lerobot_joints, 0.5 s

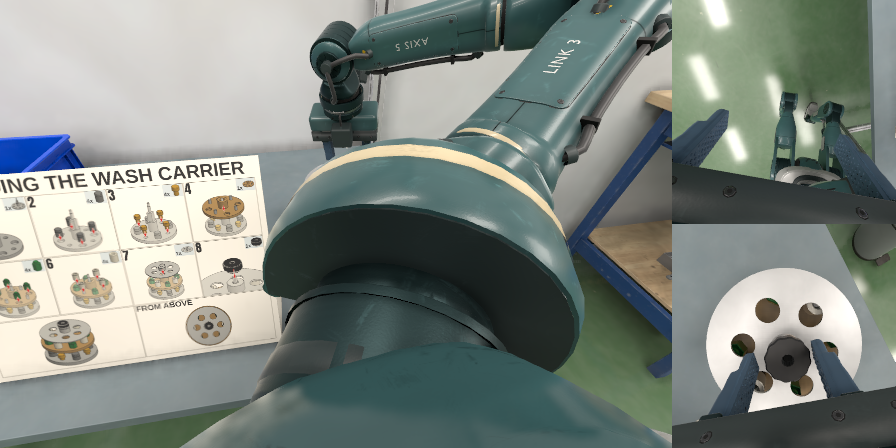R joints 49 132 -60 121 -84 76 78, 187 -574 176, -5 -25 -97, -98 -15 9, 56. L joints 157 43 -121 99 138 -103 48, 353 221 407, 0 0 -100, 0 -100 0, 110. Torso joints 321. Base. Head -72 42. Camera 55 -80 476, 23 -71 -67, -95 -31 0
{"right_j1.pos": 49.3, "right_j2.pos": 131.6, "right_j3.pos": -60.2, "right_j4.pos": 121.3, "right_j5.pos": -84.0, "right_j6.pos": 76.5, "right_j7.pos": 78.4, "right_grip.pos": 50, "left_j1.pos": 157.4, "left_j2.pos": 42.9, "left_j3.pos": -121.1, "left_j4.pos": 99.2, "left_j5.pos": 137.9, "left_j6.pos": -103.2, "left_j7.pos": 48.4, "left_grip.pos": 100, "t1.pos": 321.2, "forward.pos": 0.0, "left.pos": 0.0, "turn_left.pos": 0.0, "pan.pos": -72.0, "tilt.pos": 42.0}

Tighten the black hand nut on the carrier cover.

{"right_j1.pos": 60.6, "right_j2.pos": 129.2, "right_j3.pos": -66.7, "right_j4.pos": 112.1, "right_j5.pos": -73.0, "right_j6.pos": 81.6, "right_j7.pos": 8.2, "right_grip.pos": 50, "left_j1.pos": 157.4, "left_j2.pos": 42.9, "left_j3.pos": -121.1, "left_j4.pos": 99.2, "left_j5.pos": 137.9, "left_j6.pos": -103.2, "left_j7.pos": 48.4, "left_grip.pos": 100, "t1.pos": 320.9, "forward.pos": 0.1, "left.pos": -0.1, "turn_left.pos": 0.0, "pan.pos": -71.9, "tilt.pos": 42.0}
